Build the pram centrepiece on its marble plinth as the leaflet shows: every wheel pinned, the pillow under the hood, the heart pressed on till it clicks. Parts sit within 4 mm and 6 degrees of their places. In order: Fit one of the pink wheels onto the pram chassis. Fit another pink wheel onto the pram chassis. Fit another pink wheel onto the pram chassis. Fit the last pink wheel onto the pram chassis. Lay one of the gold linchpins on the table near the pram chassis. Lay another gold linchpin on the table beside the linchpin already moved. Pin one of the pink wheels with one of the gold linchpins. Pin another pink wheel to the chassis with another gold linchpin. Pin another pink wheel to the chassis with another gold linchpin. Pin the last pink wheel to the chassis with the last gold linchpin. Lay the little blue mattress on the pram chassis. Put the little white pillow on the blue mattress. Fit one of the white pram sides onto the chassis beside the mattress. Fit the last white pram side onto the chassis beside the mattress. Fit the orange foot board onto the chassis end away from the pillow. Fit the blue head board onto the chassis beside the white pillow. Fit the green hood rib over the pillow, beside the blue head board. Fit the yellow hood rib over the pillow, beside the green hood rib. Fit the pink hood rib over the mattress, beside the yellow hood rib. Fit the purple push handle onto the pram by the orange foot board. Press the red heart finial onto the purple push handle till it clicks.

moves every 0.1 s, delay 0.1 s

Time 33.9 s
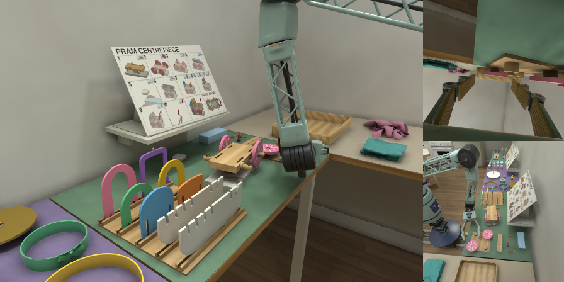C521 R593600515537524590408500539112e543463454

R506506518
R507505517
R507505516
R506505515
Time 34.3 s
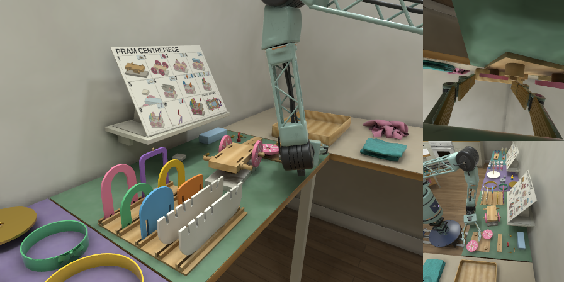C521 R596602522538524589408500540112e548465460

R504504512
R504502509
hold
hold
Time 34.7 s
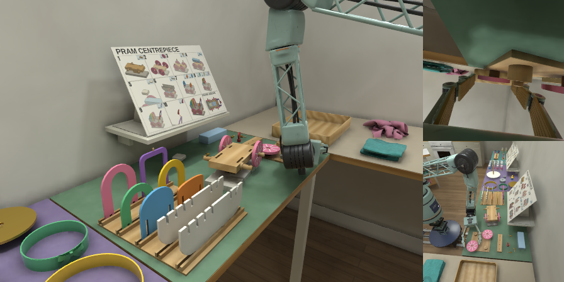C521 R598604527538524589408500539112e552467465

hold
R500501500
R500501500500500500474
R500500500
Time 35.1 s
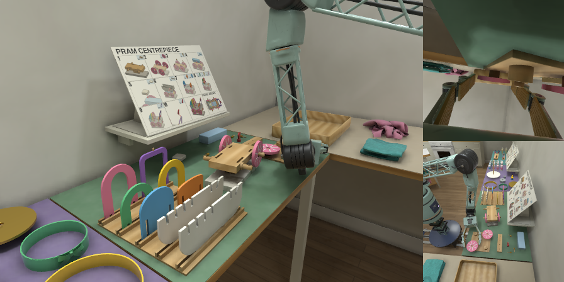C521 R598604527538524589408500539112e552467465

hold
hold
hold
hold
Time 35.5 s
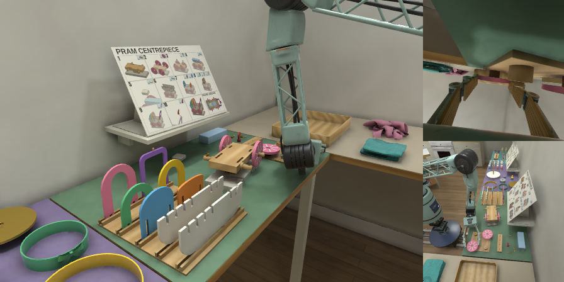C521 R598604527538524589408500539094e552467465

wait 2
R500494500
R500487500
R500475500501500501500
R500465500
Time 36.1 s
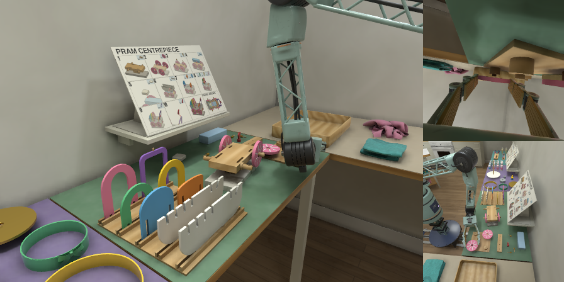C521 R598600527537524589408500539094e553464465

R500452499502501503500
R500443496503502505500
R500442489503504509500
R499445482503506512500
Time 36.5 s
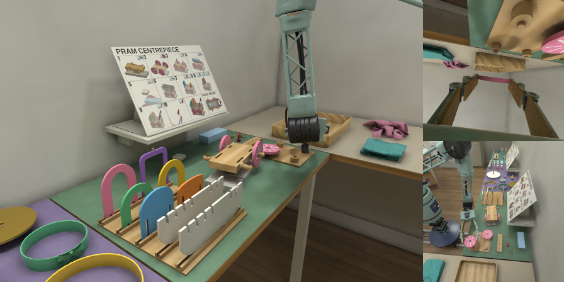C521 R598579525536525590408493539094e558444459

R497451476503508515500
R496455473503509518500
R489462472502510520500
R480470475501509521500
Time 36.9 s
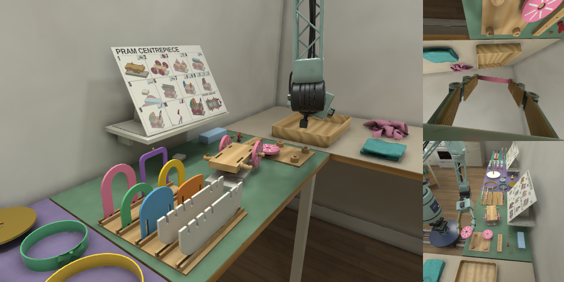C521 R597559515538530587417469547094e563418444

R468482478501509521500
R459493481500508522500
R449503483500507523500
R441509486499506524500
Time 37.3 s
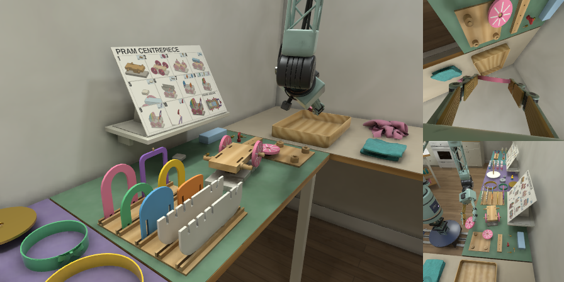C521 R582552506537541583437445555094e566402427

R436513486498506524500
R436514486497507525500
R436514486497507526500
R436513487496506526500
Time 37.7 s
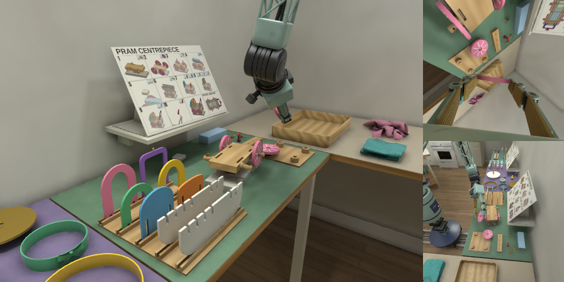C521 R557557500531553579467428561094e561400416

R436513486495506525500
R436513486494507525500
R435514486494508525500
R435513486494509525500
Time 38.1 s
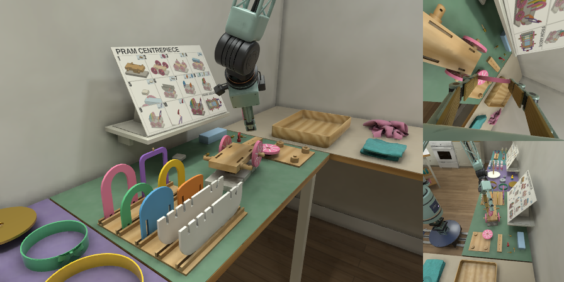C521 R530563494521565573500425566094e557400410

R436513487493508525500
R439513487493508524500
R447516488493507520500
R454520487493505516500
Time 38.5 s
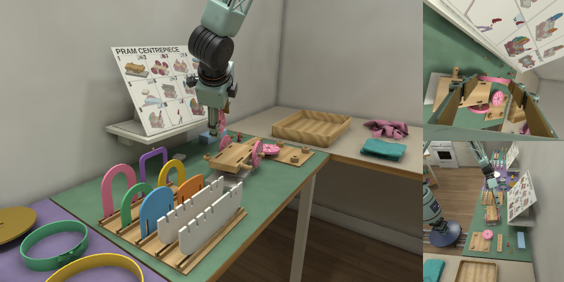C521 R507567490510574566530434569094e553403407

R464530486494502511500
R474540484496499505500
R482545484497498501500
R489542485498497499500
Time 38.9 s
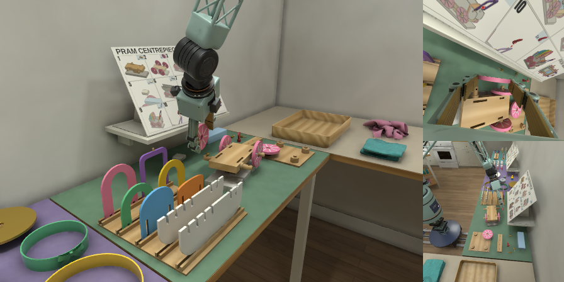C521 R491581483503580560543445572094e546411407

R497533486498497498500
R503523487
R508513490
R510507493
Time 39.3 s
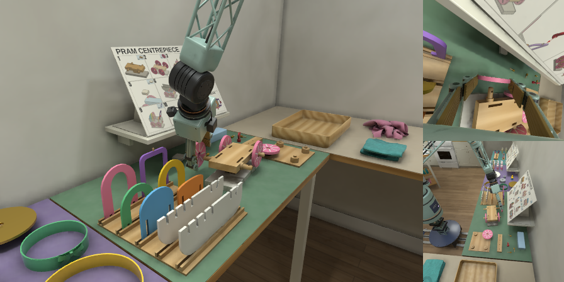C521 R490594477503581559540445573094e538420407

R507502496
R503500499499500499500
hold
hold
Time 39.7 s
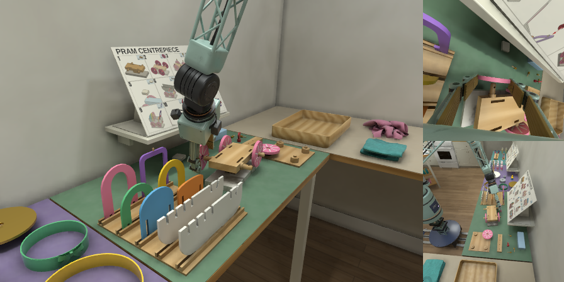C521 R492594476503581558539446574094e538420406

hold
hold
R501500499
R502500499
R504500498
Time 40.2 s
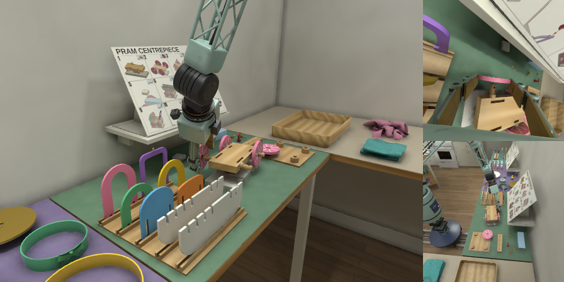C521 R492595476503581558539446574094e538420406

R505500498
R505500498
R505500498
R505500497500501499500
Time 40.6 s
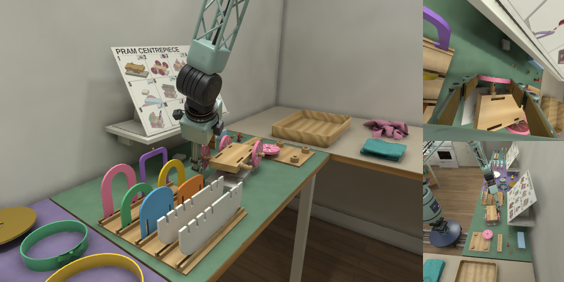C521 R494595475503581558539446574094e539419406

R506500497
R505500497
R505500498
R505500498
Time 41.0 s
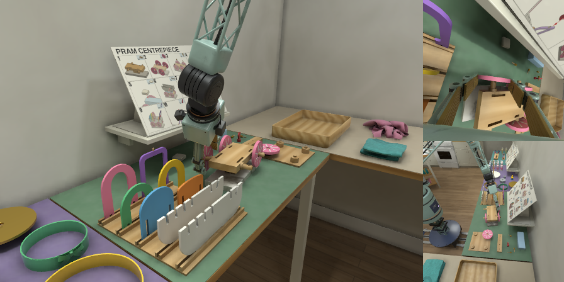C521 R496594474504581558539445574094e539419405

R506500498
R506500497
R505501497
R505501497
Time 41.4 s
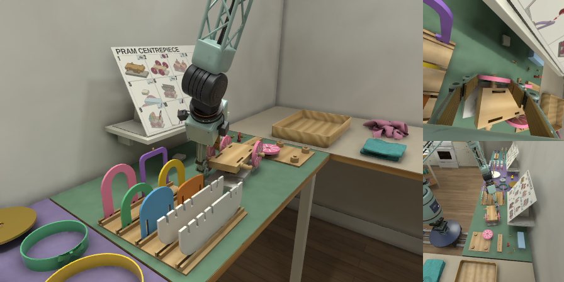C521 R498594473504581558539445574094e539418405

R505500498
R504500499
hold
hold
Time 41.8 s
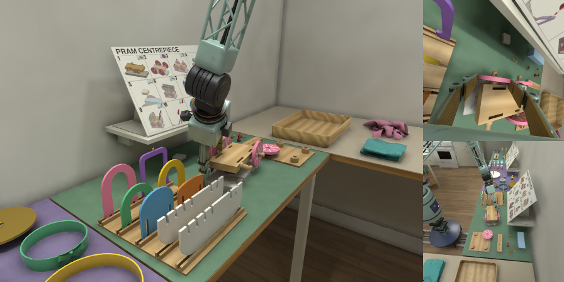C521 R500594472504581558539445574094e540417405

R500500500500500500514
R500501500500500501510
hold
hold
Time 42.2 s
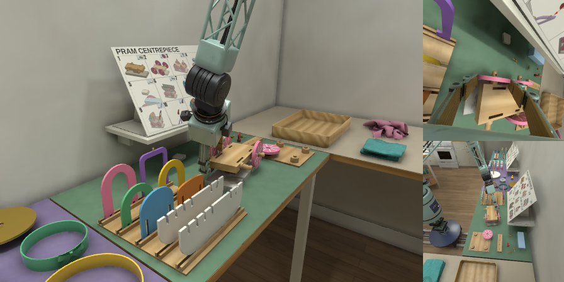C521 R500594471504581558540445574094e540417405

hold
hold
R500494496
R500488492500500500508
R500479490499500499500
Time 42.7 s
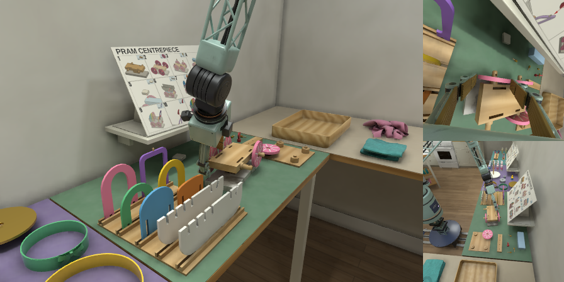C521 R500594471503581558540446574104e540416404

R501473492498501499500
R503464497496503498500
R505457503495504497500
R507457510493505496500
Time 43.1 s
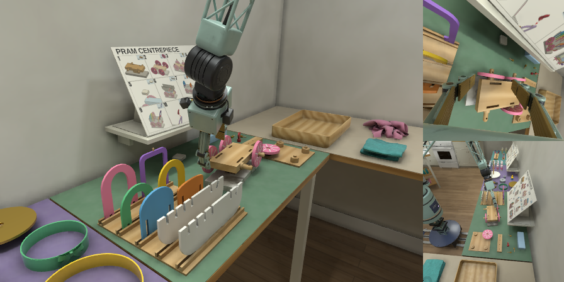C521 R501583468505583556540447575112e546407401

R510462514491506496500
R514476520489507495500
R519489525488508494500
R525504533485509493500
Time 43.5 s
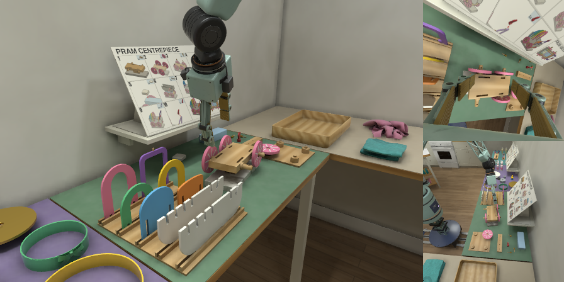C521 R505567473513588546543454577112e557397405

R530512541483511493500
R535518548481512492500
R538520550479513491500
R538520551479514491500
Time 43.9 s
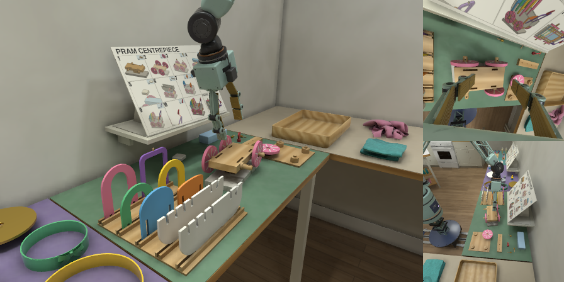C521 R518570489527594521551467580112e561405425

R538519551479514491500
R536518547481512492500
R533518543483511492500
R531516539485510493500
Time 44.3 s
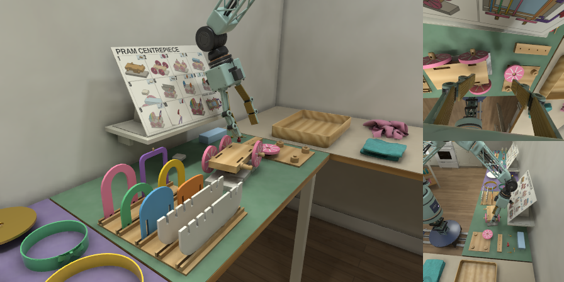C521 R533578509539591486563485576112e565427454

R528516536486509493500
R527514533487508493500
R522517527488507493500
R518520522489507494500
